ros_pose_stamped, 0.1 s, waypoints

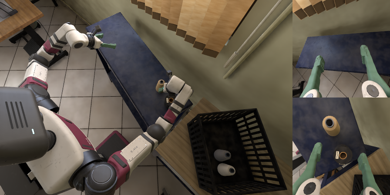R 599 -97 1071, 21 17 -96, 64 -77 0, 100. L 535 355 1189, 76 1 -64, 1 -100 0, 100. Camera 240 -268 1915, 26 27 -93, 70 -71 -1
right_pose: {position: {x: 0.5989, y: -0.0974, z: 1.0707}, orientation: {x: -0.932, y: -0.335, z: -0.127, w: 0.046}}
right_gripper: {position: 0.1000}
left_pose: {position: {x: 0.5351, y: 0.3546, z: 1.1893}, orientation: {x: -0.907, y: -0.007, z: -0.422, w: 0.002}}
left_gripper: {position: 0.1000}

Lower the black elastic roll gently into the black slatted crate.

right_pose: {position: {x: 0.5902, y: -0.1285, z: 1.0509}, orientation: {x: -0.936, y: -0.333, z: -0.108, w: 0.038}}
left_pose: {position: {x: 0.5350, y: 0.3552, z: 1.1887}, orientation: {x: -0.907, y: -0.007, z: -0.422, w: 0.002}}
